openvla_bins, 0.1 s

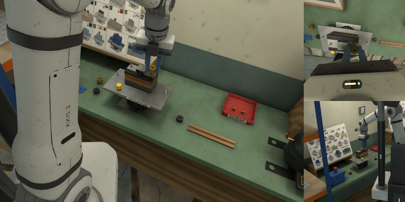R 3 -111 734, -7 68 73, 97 20 -9, 23. Base. Camera 648, 8 -68 -72

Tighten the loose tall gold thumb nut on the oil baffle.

128 128 128 128 128 128 87 128 128 128
